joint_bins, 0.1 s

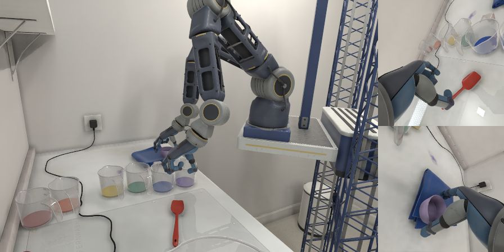R joints -17 58 13 118 24 -36 -31, 642 84 53, 5 -11 -99, 90 43 0, 81, tips 12 -11 103, 20 89 104, 5 89 105, -8 34 55. L joints 40 44 -30 133 116 46 -152, 432 460 142, -6 -2 -100, -94 -32 6, 29, tips 13 -11 90, 13 -69 92, 5 -36 62, -9 -34 55. Torso joints 753. Camera 189 1112 494, 31 -91 -28, -95 -32 2

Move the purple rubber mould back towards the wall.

127 130 127 127 128 127 128 255 128 128 128 128 128 128 128 128 128 128 128 128 128 128 128 128 128 128 128 92 128 128 128 128 128 128 128 128 128 128 128 128 128
